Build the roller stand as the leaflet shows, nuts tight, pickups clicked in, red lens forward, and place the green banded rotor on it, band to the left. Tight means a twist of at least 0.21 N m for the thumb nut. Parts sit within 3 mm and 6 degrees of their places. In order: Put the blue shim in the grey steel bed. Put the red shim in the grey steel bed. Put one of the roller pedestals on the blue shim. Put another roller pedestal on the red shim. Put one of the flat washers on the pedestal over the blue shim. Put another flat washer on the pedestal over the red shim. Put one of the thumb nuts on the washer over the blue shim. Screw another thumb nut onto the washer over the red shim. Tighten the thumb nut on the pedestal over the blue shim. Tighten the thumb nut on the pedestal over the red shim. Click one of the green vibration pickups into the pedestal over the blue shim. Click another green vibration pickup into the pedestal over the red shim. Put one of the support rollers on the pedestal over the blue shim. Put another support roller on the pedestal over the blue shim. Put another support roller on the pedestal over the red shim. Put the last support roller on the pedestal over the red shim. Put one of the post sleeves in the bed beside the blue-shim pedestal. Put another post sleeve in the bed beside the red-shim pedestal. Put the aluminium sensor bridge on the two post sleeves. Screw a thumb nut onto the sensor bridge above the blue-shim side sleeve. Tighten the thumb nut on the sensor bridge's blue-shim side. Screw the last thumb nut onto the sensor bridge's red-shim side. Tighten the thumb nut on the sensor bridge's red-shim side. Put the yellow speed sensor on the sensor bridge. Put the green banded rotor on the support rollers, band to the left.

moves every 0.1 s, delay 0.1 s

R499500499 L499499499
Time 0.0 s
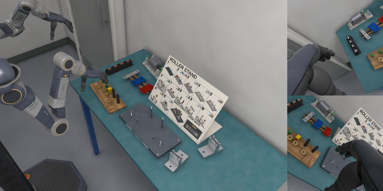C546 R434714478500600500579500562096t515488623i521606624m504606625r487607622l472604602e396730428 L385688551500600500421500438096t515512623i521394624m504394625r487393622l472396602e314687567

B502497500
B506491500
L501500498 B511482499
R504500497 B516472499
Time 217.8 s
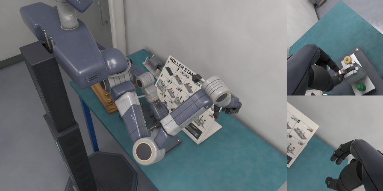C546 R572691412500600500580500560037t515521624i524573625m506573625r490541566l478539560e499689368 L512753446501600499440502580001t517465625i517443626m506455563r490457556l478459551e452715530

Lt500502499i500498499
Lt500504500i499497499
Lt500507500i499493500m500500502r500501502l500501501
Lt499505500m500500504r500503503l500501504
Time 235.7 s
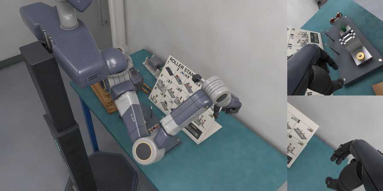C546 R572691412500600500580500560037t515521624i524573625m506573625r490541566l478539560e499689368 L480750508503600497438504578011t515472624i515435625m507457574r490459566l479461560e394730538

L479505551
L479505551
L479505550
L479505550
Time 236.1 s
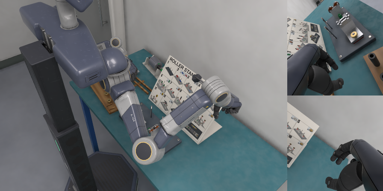C546 R572691412500600500580500560037t515521624i524573625m506573625r490541566l478539559e499689368 L471753530503600497439504579011t515472624i515435625m507457574r490459566l479461560e385726543

L480505549500501500500
L480505550
L480504550
L479504550501501501500
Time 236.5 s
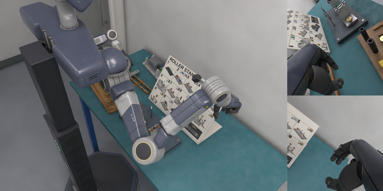C546 R572691412500600500580500560037t515521624i524573625m506573625r490541566l478539560e499689368 L463755551503600496440505580011t515472624i515435625m507457574r490459566l479461560e380721549

L480505550
L480505549500501500500
L480504549
L480504548e499483522
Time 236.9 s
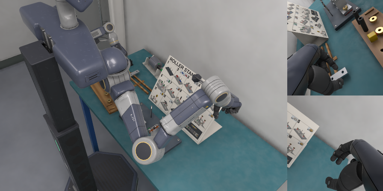C546 R572691412500600500580500560037t515521624i524573625m506573625r490541566l478539560e499689368 L454757576502600496441504580011t515472624i515435625m507457574r490459566l479461560e379716557

L481504546500501500500e501482522
L485507536e503487516
L491512520
L496512508
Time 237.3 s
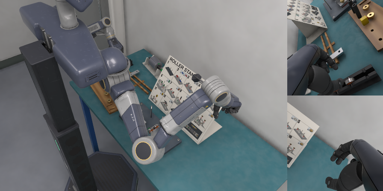C546 R572691412500600500580500560037t515521624i524573625m506573625r490541566l478539560e499689368 L449761589502600496441505581011t515472624i515435625m507457574r490459566l479461560e380710563

hold
L499501499501500500500
hold
hold
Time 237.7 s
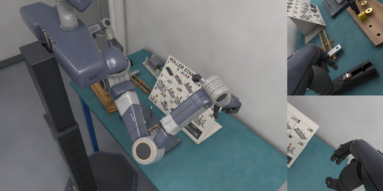C546 R572691412500600500580500560037t515521624i524573625m506573625r490541566l478539560e499689368 L449762589502600497441504581011t515472624i515435625m507457574r490459566l479461560e380711563

hold
hold
L500500499
hold
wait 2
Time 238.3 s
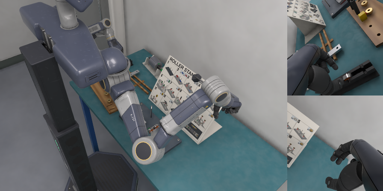C546 R572691412500600500580500560037t515521624i524573625m506573625r490541566l478539560e499689368 L449762589502600497441504581011t515472624i515435625m507457574r490459566l479461560e380711563

L499505499
L499511499500501500500
L499516499
L499518499
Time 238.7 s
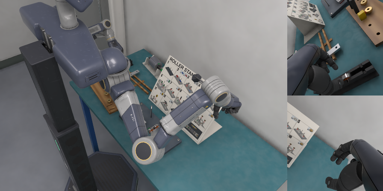C546 R572691412500600500580500560037t515521624i524573625m506573625r490541566l478539560e499689368 L449766589502600497442504581011t515472624i515435625m507457574r490459566l479461560e381712563

L499516499
L499512499
L499507499
hold
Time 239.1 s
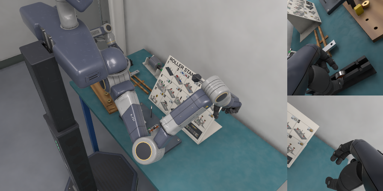C546 R572691412500600500580500560037t515521624i524573625m506573625r490541566l478539559e499689368 L449772588502600496442504581011t515472624i515435625m507457574r490459566l479461560e382713562

hold
hold
Lt500496500i500505500
hold
Lt500496500i500506500
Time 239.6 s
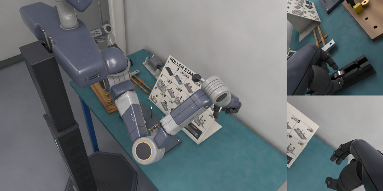C546 R572691412500600500580500560037t515521624i524573625m506573625r490541566l478539560e499689368 L449772588502600497442504581006t515469624i515439626m507457574r490459566l479461560e382713561

Lt500496500i501506500
Lt500496500i501506500
Lt500496500i501506500
Lt500499500i500503500
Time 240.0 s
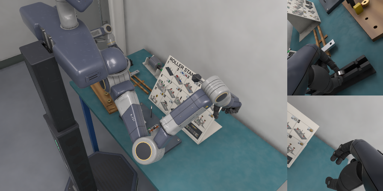C546 R572691412500600500580500560037t515521624i524573625m506573625r490541566l478539560e499689368 L449772588502600497442504581001t515466625i516444626m507457574r490459566l479461560e382713561

Lt500497499i500504498m500500499r500500499l500500499
Lm500500497r500500498l500500498
Lt500494498i501506498r500500497l500500497
Lt500494499m500500497
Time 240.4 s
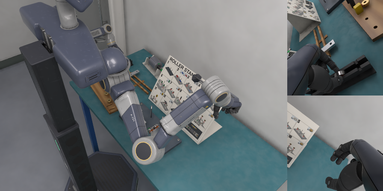C546 R572691412500600500580500560037t515521624i524573625m506573625r490541566l478539560e499689368 L449772588502600497442504581001t515466624i516444626m507457571r490460563l479461557e382713561

hold
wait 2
L499496500
L500488500
L500482500
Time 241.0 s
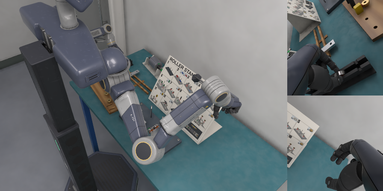C546 R572691412500600500580500560037t515521624i524573625m506573625r490541566l478539560e499689368 L449771588502600497442504581000t515465625i516444626m507456570r490460562l479461557e382713562

L499481500
L499485499e496494504
hold
L499498500
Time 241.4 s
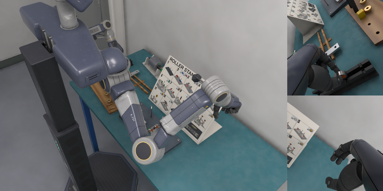C546 R572691412500600500580500560037t515521624i524573625m506573625r490541566l478539560e499689368 L449764588502600497442504581000t515465625i516444626m507457570r490460562l479461557e380711563

hold
hold
L502498491t502491497i502510497m500500499r500499499l500499499
L506495480t502487496i502514496m500500497r500500497l501499498
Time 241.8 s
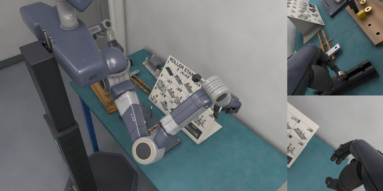C546 R572691412500600500580500560037t515521624i524573625m506573625r490541566l478539559e499689368 L450764587502600497442504581000t515465625i516444626m507456570r490459562l479460557e380711562

L511493467500499500500i502514495r500500497l501499498
L515491457m500500497r500500497l500499498
L517490451500499500500m500500497r500499497l500500498e497514481
L517489449l500500498e499513482
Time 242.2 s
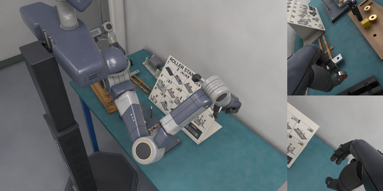C546 R572691412500600500580500560037t515521624i524573625m506573625r490541566l478539560e499689368 L455761573502600497441504581000t515465625i516445626m507456566r490459559l479459554e379717555

L517489448500499500500e502513482
L518489449m500499498r499499498l500499498e505512482
L518489449500499500500e507511484
L517489449500499500500e509510486
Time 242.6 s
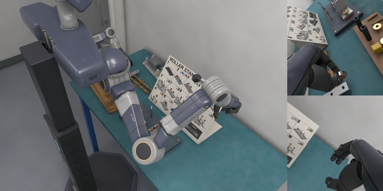C546 R572691412500600500580500560037t515521624i524573625m506573625r490541566l478539559e499689368 L463756551502600498440503580000t515465625i516445626m507456564r490458556l478459552e381722547

L517489449500499500500e511510488
L517489449500499500500
L518489449
L518489449500499500500
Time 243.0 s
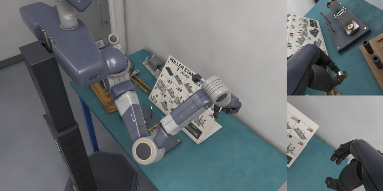C546 R572691412500600500580500560037t515521624i524573625m506573625r490541566l478539559e499689368 L471751528501600498439502579000t515465625i516445626m507455563r490458556l478458551e387727542

L517489448
L517488449500499499500
L517488449500499499500
L517489450500499500500
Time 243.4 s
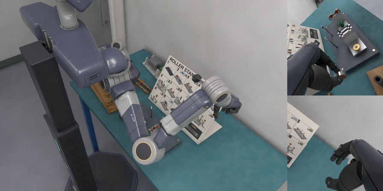C546 R572691412500600500580500560037t515521624i524573625m506573625r490541566l478539559e499689368 L479747506501600499438502578000t515465625i516445626m507455563r490458556l478458551e399730540

L517490451500499500500
L517490452
L517492453500499499500
L515495456
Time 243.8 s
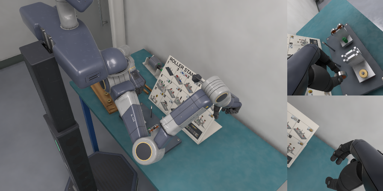C546 R572691412500600500580500560037t515521624i524573625m506573625r490541566l478539559e499689368 L488742481500600499437501577000t515465625i516445626m507455563r490458556l478458551e417727542

L509505471500499499500
L504515488
L500513498
hold
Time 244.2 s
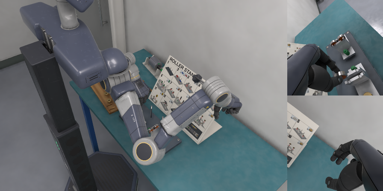C546 R572691412500600500580500560037t515521624i524573625m506573625r490541566l478539560e499689368 L491746473500600500436501577000t515465625i516445626m507455563r490458556l478458551e422727540

hold
hold
L501501501502499502500
L503503502504499504500
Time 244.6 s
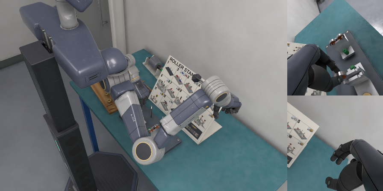C546 R572691412500600500580500560037t515521624i524573625m506573625r490541566l478539560e499689368 L491746473501600500436501577000t515465625i516445626m507455563r490458556l478458551e423727541

L504504501508499506500
L504504500511500508500
L503504498510500508500
L502503497508500506500
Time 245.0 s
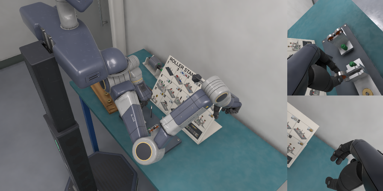C546 R572691412500600500580500560037t515521624i524573625m506573625r490541566l478539560e499689368 L493749474489598514436482575000t515465625i516445626m507455563r490458556l478458551e436721542

L501502497504500503500
L500501497
L500500498
L500500499499500499500
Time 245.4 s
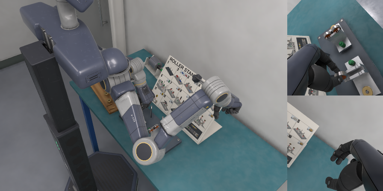C546 R572691412500600500580500560037t515521624i524573625m506573625r490541566l478539560e499689368 L493749473486597518437477574000t515465625i516445626m507455563r490458556l478458551e440720541

L498500501496500496500e489505504
L495501504491500493500
L493501507488500491500
L493501507488500490500
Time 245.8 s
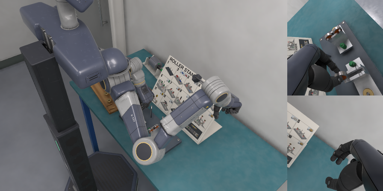C546 R572691412500600500580500560037t515521624i524573625m506573625r490541566l478539560e499689368 L493750474493599509436489576000t515465625i516445626m507455563r490458556l478458551e428725542

L494501504491500493500
L496502501495500496500
L497502499
L497502499
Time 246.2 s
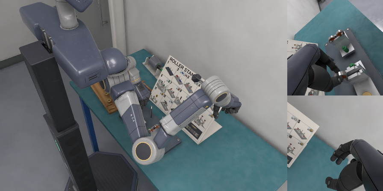C546 R572691412500600500580500560037t515521624i524573625m506573625r490541566l478539560e499689368 L492751474502600497435503576000t515465625i516445626m507455563r490458556l478458551e417729539

Lt502486496i502512496r500499500
L498500500
hold
hold
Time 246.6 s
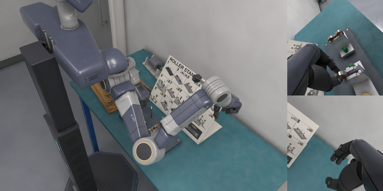C546 R572691412500600500580500560037t515521624i524573625m506573625r490541566l478539560e499689368 L491751474502600497435503576000t515464625i516445626m507455563r490457556l478458551e417729538

L497501499
L496503499
L497505499
L498506500
